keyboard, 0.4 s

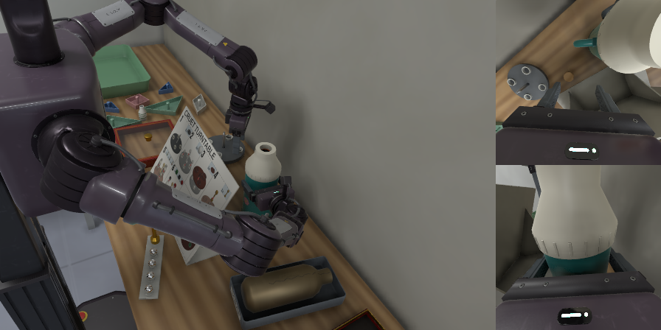R 102 775 850, -37 17 91, 93 0 38, 103. L 26 705 943, 0 100 0, -19 0 -98, 68. Base. Camera 1697, 5 64 76, 100 -8 0

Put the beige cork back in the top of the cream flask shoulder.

R> x10 L> a32 f80 w40 q33
